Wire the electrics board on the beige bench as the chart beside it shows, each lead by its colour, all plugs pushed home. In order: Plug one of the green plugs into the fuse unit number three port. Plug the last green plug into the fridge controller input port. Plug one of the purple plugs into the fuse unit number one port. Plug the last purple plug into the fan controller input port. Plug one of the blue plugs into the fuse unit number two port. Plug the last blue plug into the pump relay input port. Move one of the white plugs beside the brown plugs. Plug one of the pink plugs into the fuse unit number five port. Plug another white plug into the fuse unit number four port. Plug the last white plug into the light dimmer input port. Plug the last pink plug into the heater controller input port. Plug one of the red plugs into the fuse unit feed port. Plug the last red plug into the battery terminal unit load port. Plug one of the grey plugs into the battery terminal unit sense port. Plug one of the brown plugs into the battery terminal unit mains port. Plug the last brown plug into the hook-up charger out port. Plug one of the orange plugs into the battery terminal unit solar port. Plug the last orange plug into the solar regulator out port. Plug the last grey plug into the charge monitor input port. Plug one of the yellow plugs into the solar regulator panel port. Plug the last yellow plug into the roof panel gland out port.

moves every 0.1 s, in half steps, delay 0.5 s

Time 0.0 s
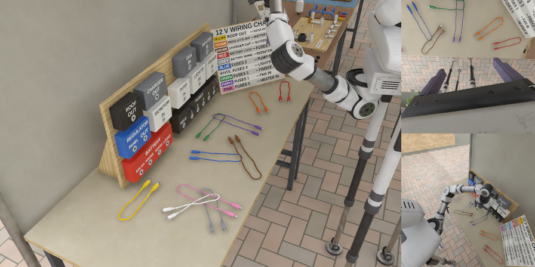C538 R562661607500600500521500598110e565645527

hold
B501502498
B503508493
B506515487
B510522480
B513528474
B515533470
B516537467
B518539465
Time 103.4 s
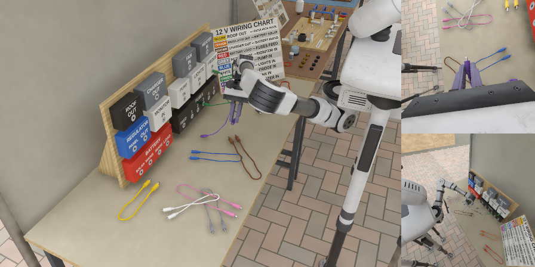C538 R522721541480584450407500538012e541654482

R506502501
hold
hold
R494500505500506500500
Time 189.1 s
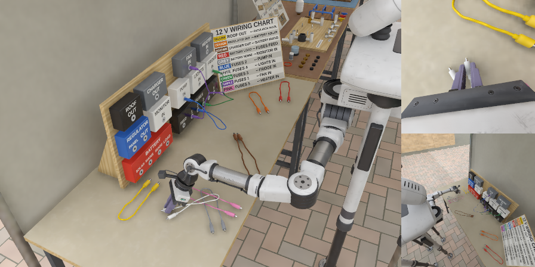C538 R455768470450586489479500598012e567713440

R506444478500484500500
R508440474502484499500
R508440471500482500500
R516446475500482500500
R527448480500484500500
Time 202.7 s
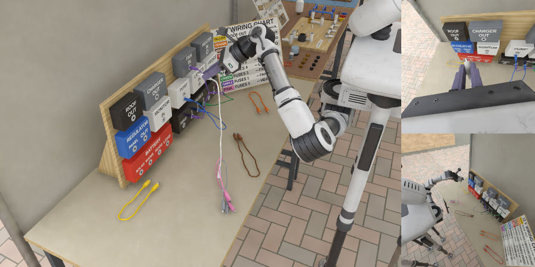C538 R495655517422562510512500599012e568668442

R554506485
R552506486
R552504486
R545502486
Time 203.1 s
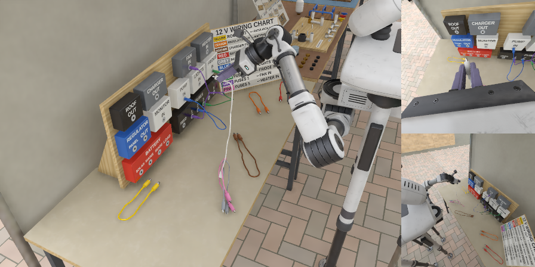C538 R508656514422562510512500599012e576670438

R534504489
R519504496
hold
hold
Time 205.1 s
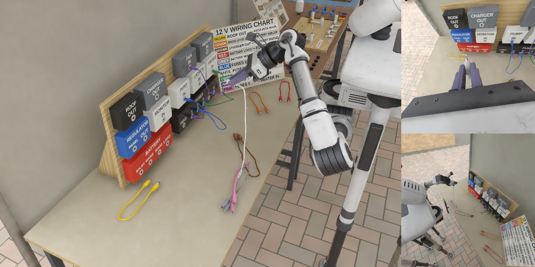C538 R514657511423562512516500599012e581675434

R451500504499504498500
R452498506499504498500
R453498508500504500500
R450500507500504500500
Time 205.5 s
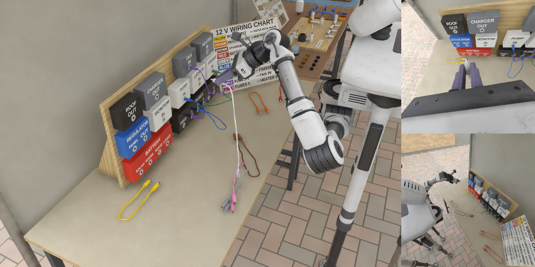C538 R503657512424563515519500598012e576675436

R449500506500504500500
R450500507500504500500
R458502507500504500500
R488510507500508497500
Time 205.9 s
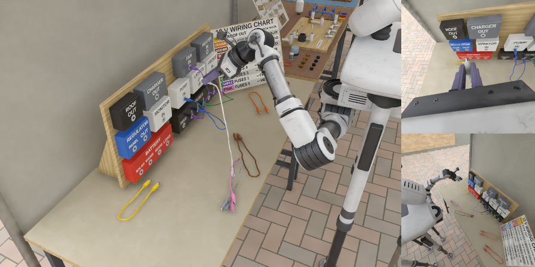C538 R492657514425564517522500598012e570674439

R522518506499510496500
R542522503498508494500e509522488
R548522504498508494500
R547524502497510492500
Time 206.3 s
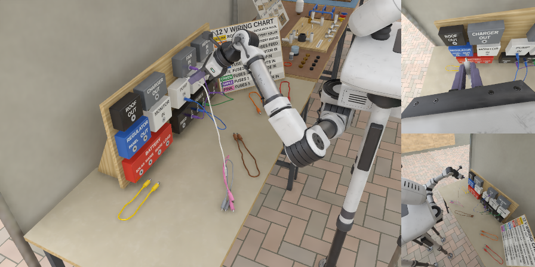C538 R481657515426565519525500597012e563674444

R545526504497510492500
R545526506500510493500
R544528512498510491500
R542530519496512491500
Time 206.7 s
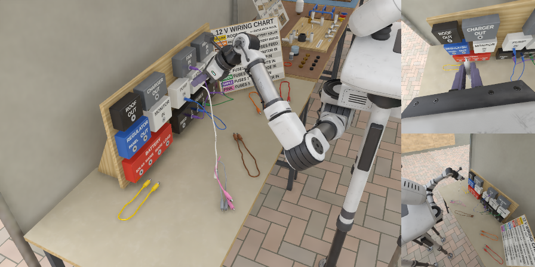C538 R486661516429567523531500595012e564677442

R540532523496512491500
R538532524496514491500
R537530522496514491500
R538530524496514491500
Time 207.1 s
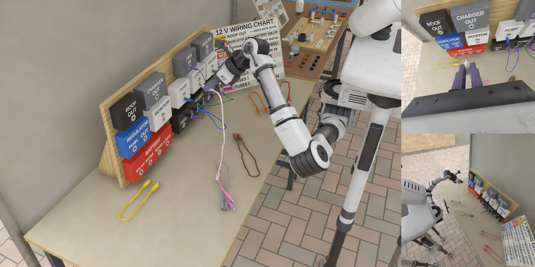C538 R496666517434570527538499593012e567681439

R539530526494514489500
R539530526494514489500
R536528525496514491500
R535530526496514491500
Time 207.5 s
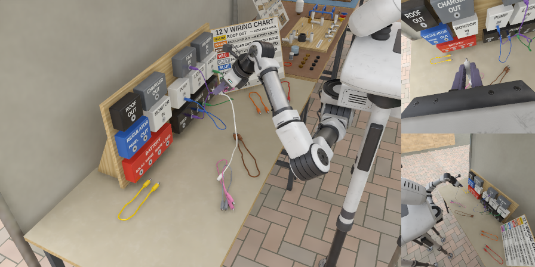C538 R505673522442576530547500588012e568683438

R535530526494514492500
R536530525494514492500
R538528524494512492500
R530524520495510494500
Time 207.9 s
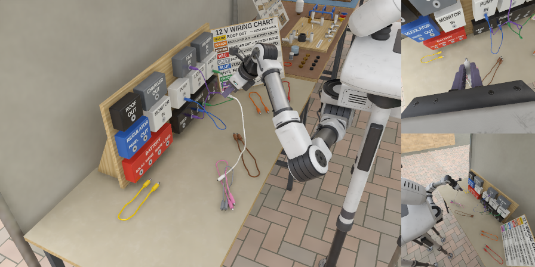C538 R513679527451581533555500583012e567685439

R521516514496508495500
R510508507498504497500
R502502503499502498500
R500500500
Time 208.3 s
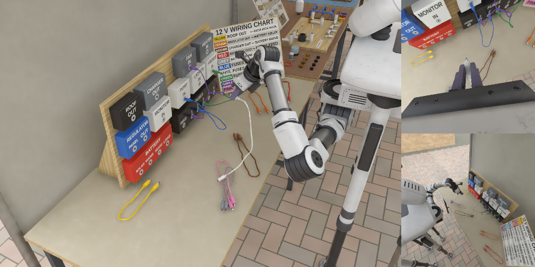C538 R521686533459585534564500577012e565686440

hold
hold
hold
hold
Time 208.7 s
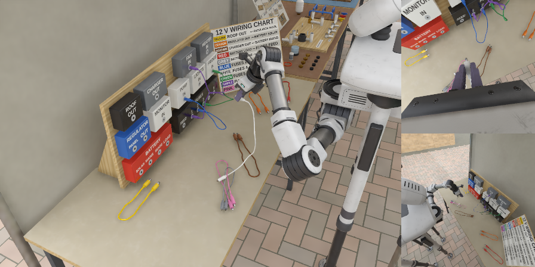C538 R525689535463587534567500574012e563686441

hold
hold
hold
hold
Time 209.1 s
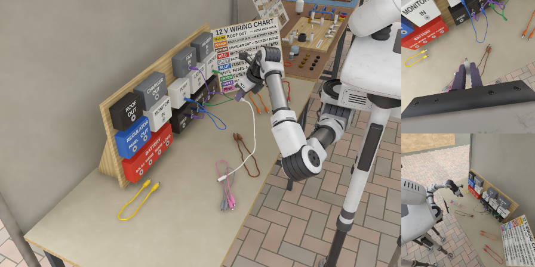C538 R525689535463587534567500574012e563686441

hold
hold
hold
hold
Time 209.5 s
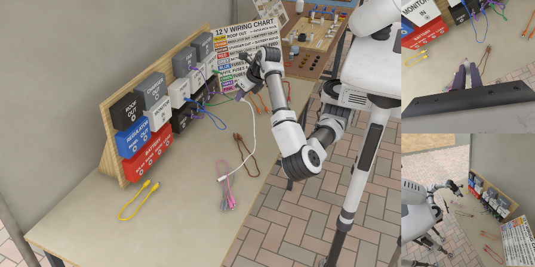C538 R525689535463587534567500574012e563686441

hold
hold
hold
hold
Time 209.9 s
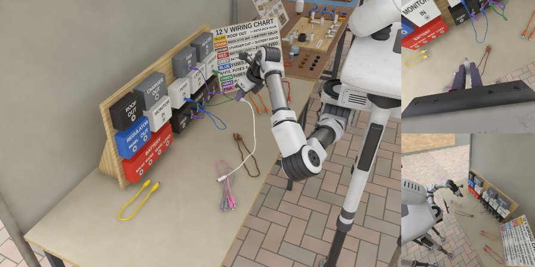C538 R525689535463587534567500574012e563686441

hold
hold
hold
hold
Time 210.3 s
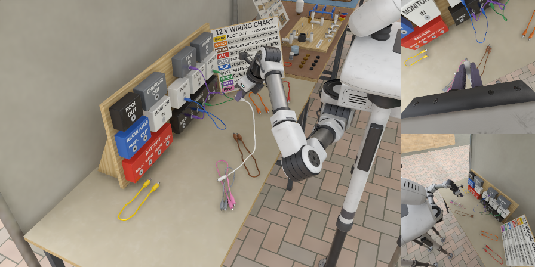C538 R525689535463587534567500574012e563686441

hold
hold
hold
hold
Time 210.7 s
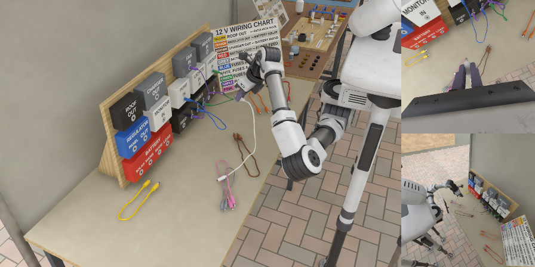C538 R525689535463587534567500574012e563686441

hold
hold
hold
hold
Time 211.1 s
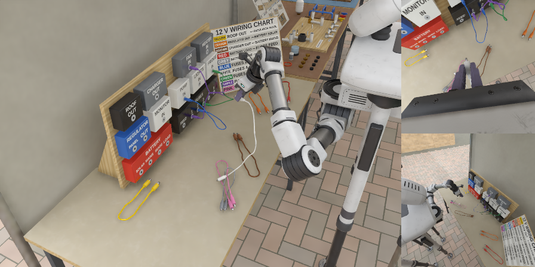C538 R525689535463587534567500574012e563686441

R503510508499504498500
R509522518498510497500
R513536528498518497500
R516546535496522495500
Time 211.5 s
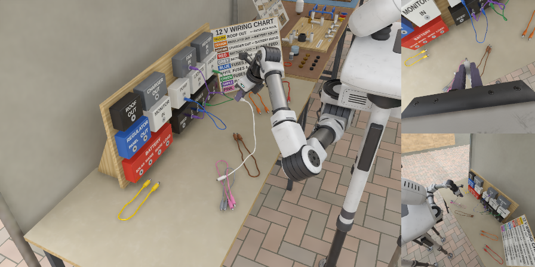C538 R525689535463587534567500574012e563686441

R517550540494524495500
R517550540494524495500
R518550541495524496500
R520550540495524496500
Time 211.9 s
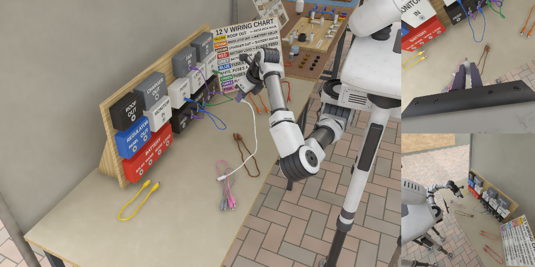C538 R526693539467588535572500569012e561689442

R519550538495524496500
R519548538495524496500
R519548538493524498500
R519548538493522498500
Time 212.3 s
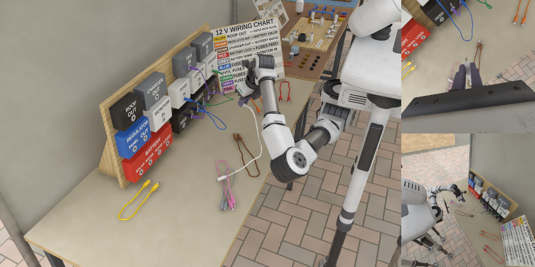C538 R530703546476590536582499557012e556692445

R517548540493522498500
R520548540496522498500
R518552534500518500500
R518556527503512500500
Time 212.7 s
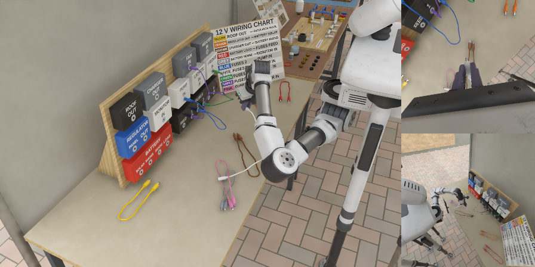C538 R534714555484592536591499541012e550697451

R517558522506510501500
R517558522506510501500
R517558522504510502500
R517558522504510502500
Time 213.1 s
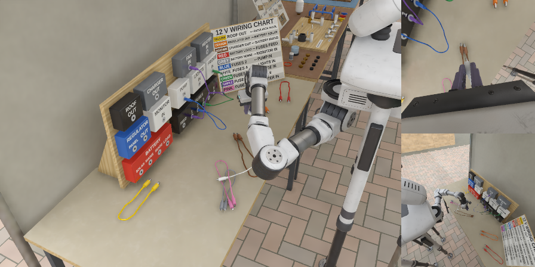C538 R539726564492594534597500524012e543702459

R515558524506510501500
R515558524506510501500
R517556522506510501500
R516558521506510501500
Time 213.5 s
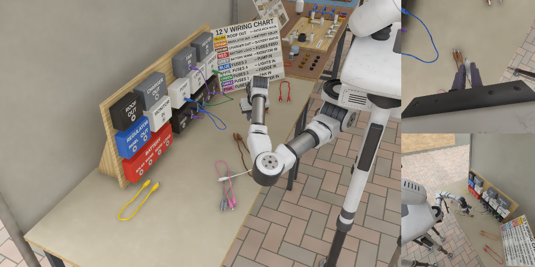C538 R542737568494592538598499518012e543709460

R513558518506508501500
R510558517
R508548514503502500500
R506534511
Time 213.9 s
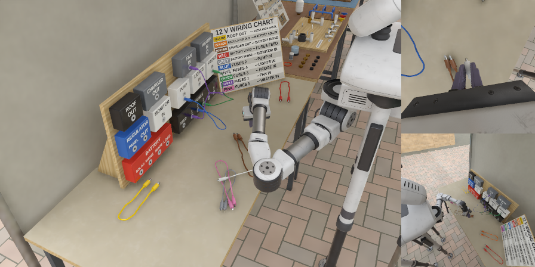C538 R545750573496591541600500510012e543717461

R504518505
hold
hold
hold
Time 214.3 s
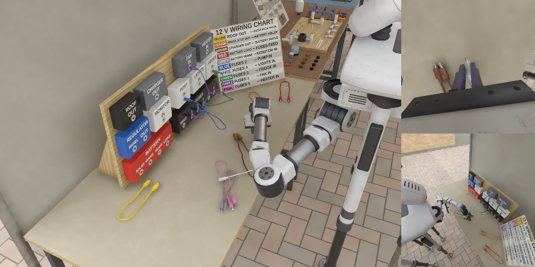C538 R548763577498590544600500505012e545725462

R500502500
R499504498
R499506498
R498506501
hold
R500502500
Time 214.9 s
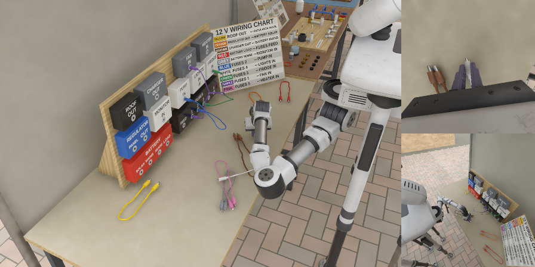C538 R549766578498589545600500505012e546727463

hold
hold
hold
R500500500502500499516
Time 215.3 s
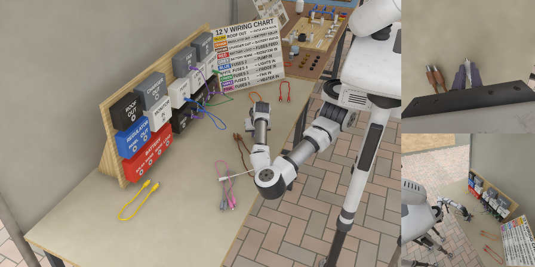C538 R549767578498589545600500505012e546727463

Re504508499
hold
hold
hold
hold
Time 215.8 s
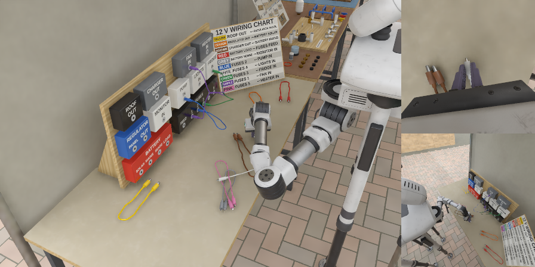C538 R549767578498589545600500505012e546728462

R502492496
R505478486
R504462475498494501500
R494452465496484501500
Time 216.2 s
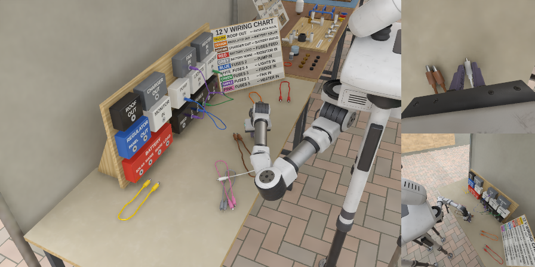C538 R549767578498589546600499505026e547729462

R485452464493476498488e504472485
R477462470490472497500
R472470473490470497500
R469472476490468497500
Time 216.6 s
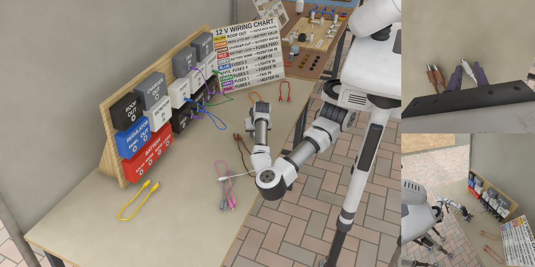C538 R549765577499589546600499505028e547727461

R468472474490466497500
R471472474490468497500e490474503
R471470474492468496500
R470470473491468494500
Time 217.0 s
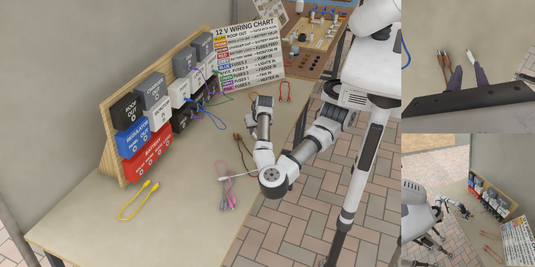C538 R546755570492591541598499521028e548721458

R467470472491468494500
R468472474492468493500
R469472476492468493500
R468472477492468493500
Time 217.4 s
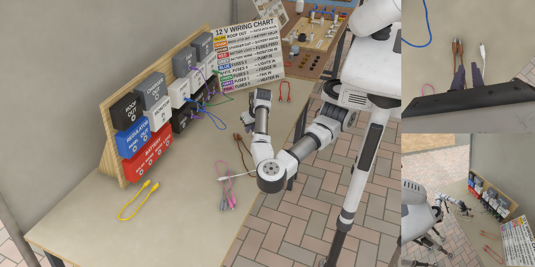C538 R540749564485594531590500544016e545715458

R471476474494468495500
R476482468498466497500e507488492
R481490462499466498500
R486498458500466500500
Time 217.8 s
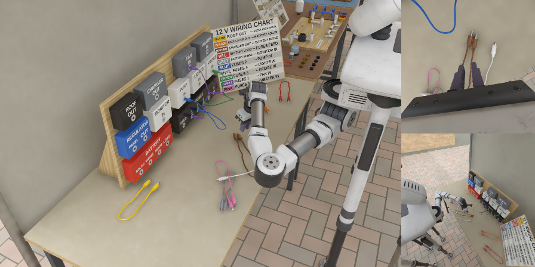C538 R533743559483596522577499564016e544708458

R486502455500466503500
R488504454500466503500
R488502454501466502500e535472466
R489502456501466502500e535462466
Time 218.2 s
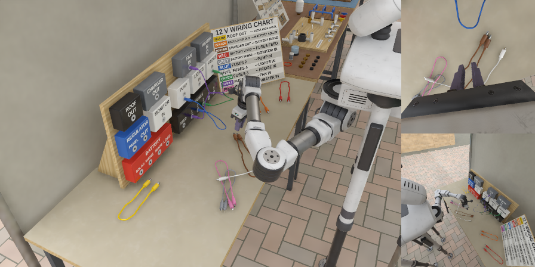C538 R527738553483598513558499581016e544703458

R488502454500466503500
R488504454500468503500
R485502454500468503500
R488502454500466503500
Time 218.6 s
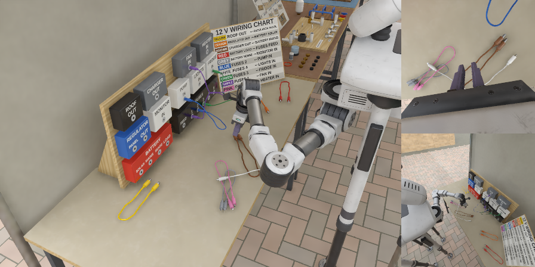C538 R524738543479597509536500593016e549703452

R486502455500466503500
R486504455500466503500
R488504454500466503500
R488502454498466501500
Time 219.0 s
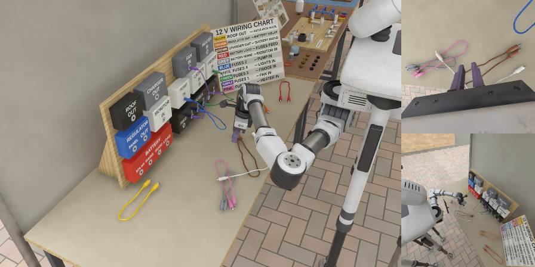C538 R521738534476597503511499599016e556698445

R486502455498466501500e524468485
R488502457500466503500e526460485
R488500454500466503500
R488502454498468501500
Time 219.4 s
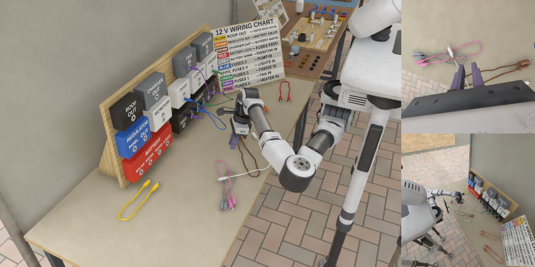C538 R518739524474596497486499599016e562697441

R487502452498466501500
R488502454498466501500
R488504457497466502500e512488493
R490512460497468502500e512472496
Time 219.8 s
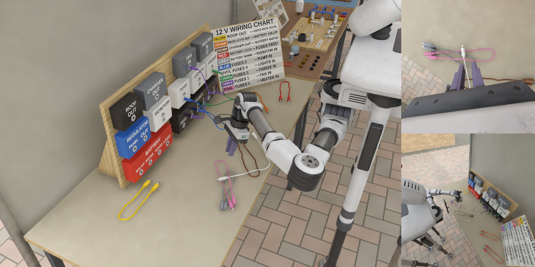C538 R515739514474596490461499592016e567692438

R491520462498466501500e510472497
R493526460498466501500
R495530464498466501500
R495530466498466501500
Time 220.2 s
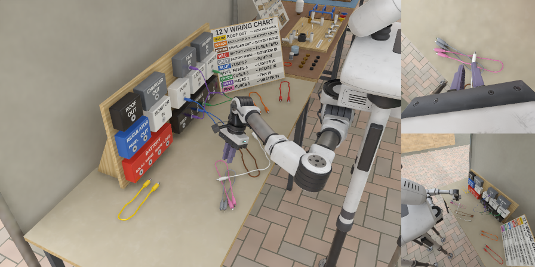C538 R512740504477596483439499579016e571691436

R495532466498466501500
R496534465498468501500
R496532465498468501500
R496532465497466500500
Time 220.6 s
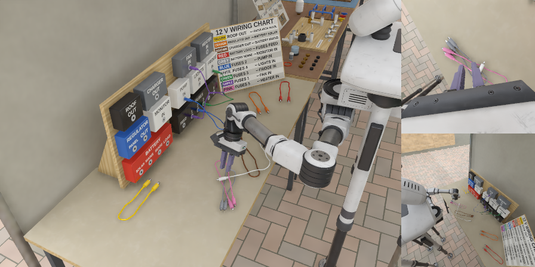C538 R510744495481595476421500562016e573687435

R497528470497470500500
R498522477498478501500
R499514486500486500500
hold
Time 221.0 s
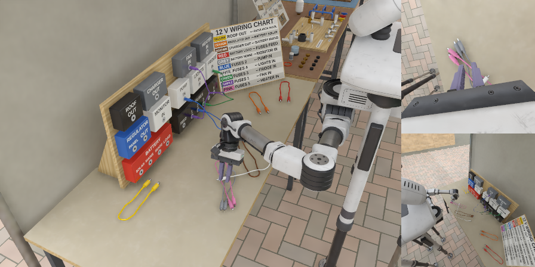C538 R509751488487595471408500540016e573690435

R499500498500498500500
hold
hold
R500502503503500500494
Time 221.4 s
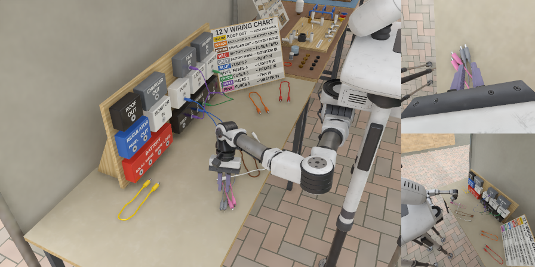C538 R508757481494594467402500519016e573692435

R498506504504498499500
R498510504507498500500
R498512504509498498500
R498512504509496498500
